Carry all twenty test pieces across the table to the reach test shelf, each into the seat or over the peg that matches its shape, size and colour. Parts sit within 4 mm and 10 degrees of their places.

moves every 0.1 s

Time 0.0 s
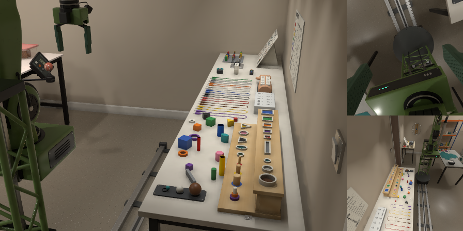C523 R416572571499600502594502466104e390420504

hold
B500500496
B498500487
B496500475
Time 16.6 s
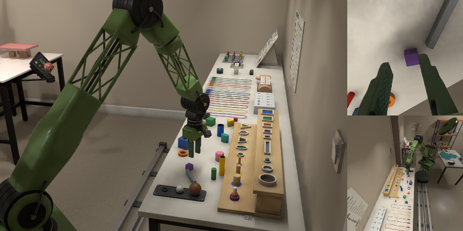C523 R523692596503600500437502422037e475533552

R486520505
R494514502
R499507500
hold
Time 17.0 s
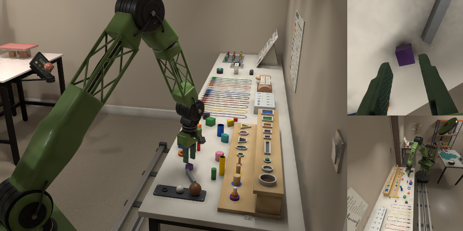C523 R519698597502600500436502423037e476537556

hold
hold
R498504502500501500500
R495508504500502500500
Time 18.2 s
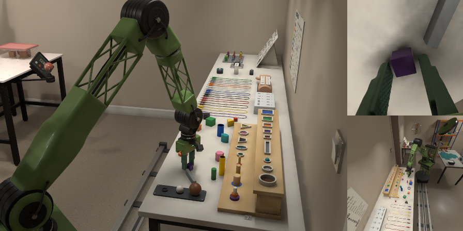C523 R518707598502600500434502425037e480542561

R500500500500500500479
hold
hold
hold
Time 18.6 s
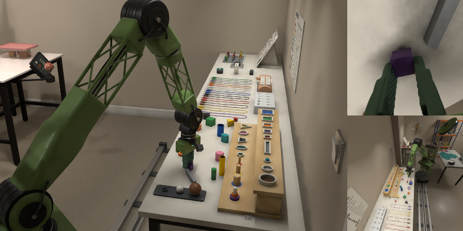C523 R518707598502600500434502425024e480542561

hold
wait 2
R500500500500500500490
hold
hold
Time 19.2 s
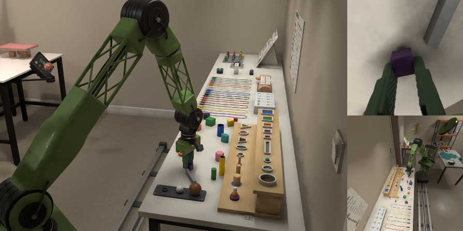C523 R518707598502600500434502425023e480542561

hold
hold
R501492500
R504485502
R515481506500499500500
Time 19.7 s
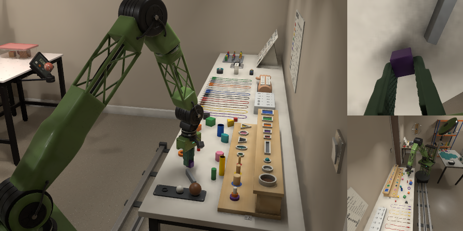C523 R519703599502600500434502425023e479540559

R529482511500498500500
R539481515500496500500
R544481517500493500500
R546483519500492500500
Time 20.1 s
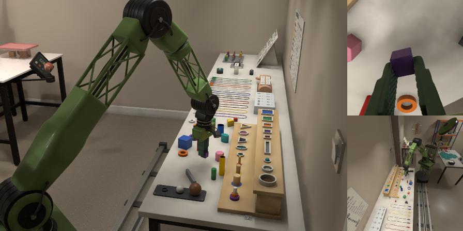C523 R537694606502600500441501420023e482541557

R547483519500491499500
R548482519501491499500
R547482518501492499500
R547484518500492500500
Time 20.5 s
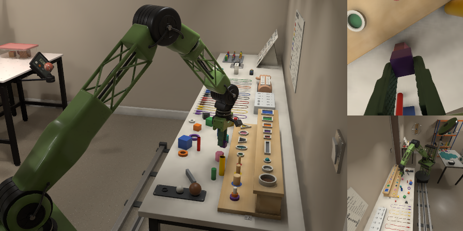C523 R558686614502600501452502413023e490547558

R547483519500491500500
R547483518500491499500
R547482518500491499500
R547483519500492499500
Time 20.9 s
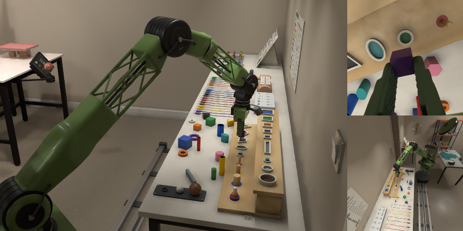C523 R579678622502600501464501407023e499557560

R547484519501492500500
R547484519501492500500
R547486518500492499500
R542492517500494499500
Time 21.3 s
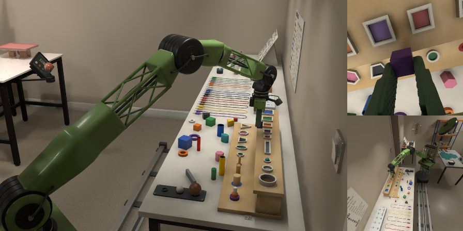C523 R599671630502600501476501403023e510573564

R534499514
R521507508
R509511503
R503507501
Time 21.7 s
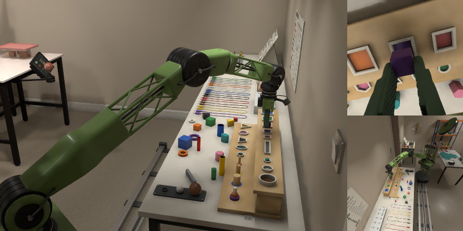C523 R607674633502600501477502403023e516585566

R501503500500499500500
R500500500
hold
R500501500
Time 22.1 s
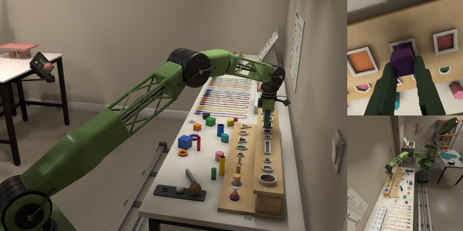C523 R607674633502600501478502403023e516586567

R500505500
R501510499
R501512499
R500509500
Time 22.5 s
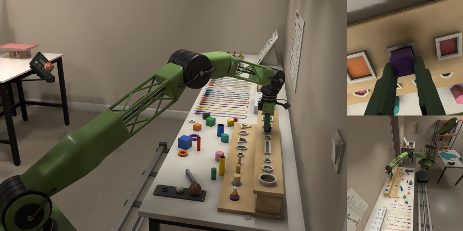C523 R607678633502600501478502403023e517587567

R499506500
R499505500
hold
hold
hold
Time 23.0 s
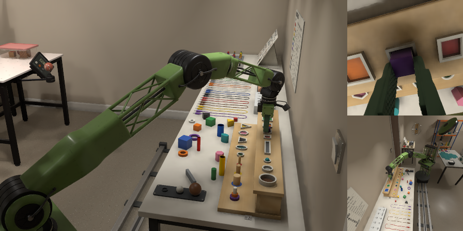C523 R607680633502600501478502403023e517587567

R500500500500500500515
R500500500500500500510
hold
hold
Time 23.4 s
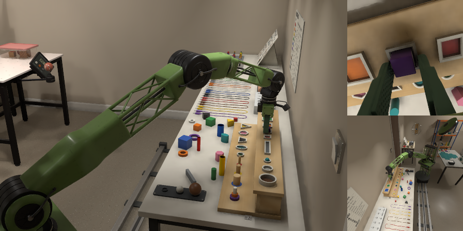C523 R607680633502600501478502403034e517587567

hold
hold
R500493500
R499485501
R494479506500500500504
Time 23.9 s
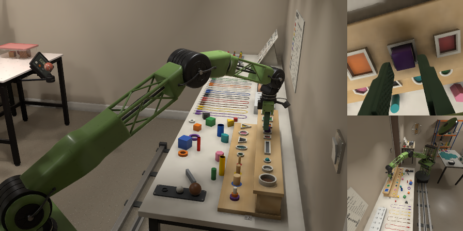C523 R607675633502600501478502403034e517586567

R488480513500500500508
R478488523
R470498531500500500507
R467506536
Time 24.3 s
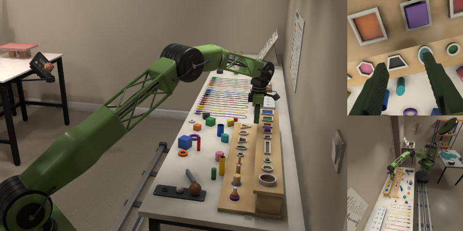C523 R596671644502600501478502403049e511583572

R467509536
R468512536
R467514535
R467515534
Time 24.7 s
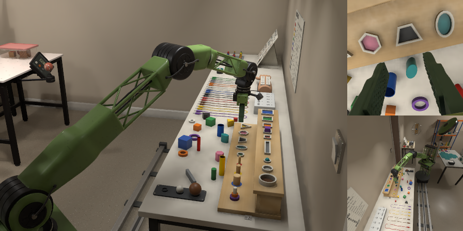C523 R581677660502600501478502403049e503584581

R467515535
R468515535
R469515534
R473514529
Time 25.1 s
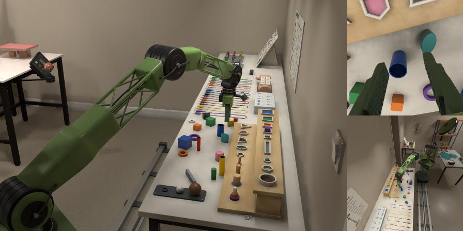C523 R567684675502600501478502403049e495587591

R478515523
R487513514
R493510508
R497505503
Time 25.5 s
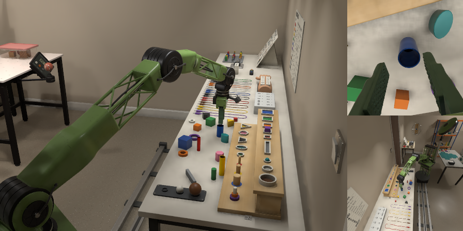C523 R562689681502600501478502403049e492591596

hold
hold
hold
R497500493
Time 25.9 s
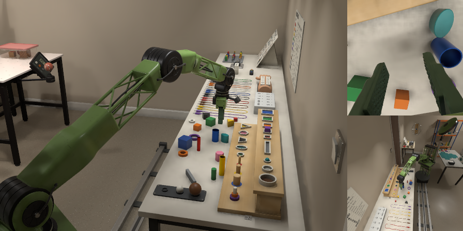C523 R562689681502600501478502403049e492591596

R493500485
R489498477
R486499474
R488499478
